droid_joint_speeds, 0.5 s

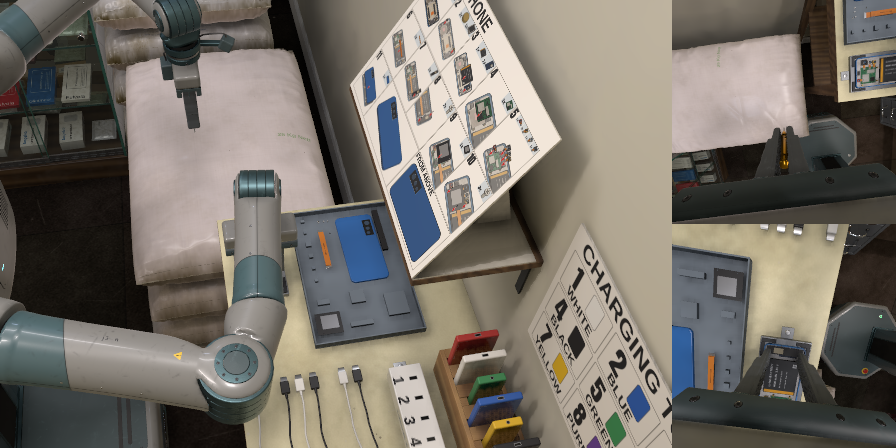R joints 84 23 -88 105 -96 91 -8, 559 -51 29, 0 0 -100, -100 1 0, 49. L joints 87 58 -72 127 98 -103 70, 470 292 141, 0 0 -100, 0 -100 0, 10. Torso joints 630. Base. Camera 474 -846 1219, 17 59 -79, 98 -21 5

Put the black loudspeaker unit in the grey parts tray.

[0.01, 0.00, 0.00, 0.00, 0.00, 0.01, 0.00, 0.67, 0.00, 0.00, 0.00, 0.00, 0.00, 0.00, 0.00, 1.00, 0.000, 0.000, 0.000, 0.000]
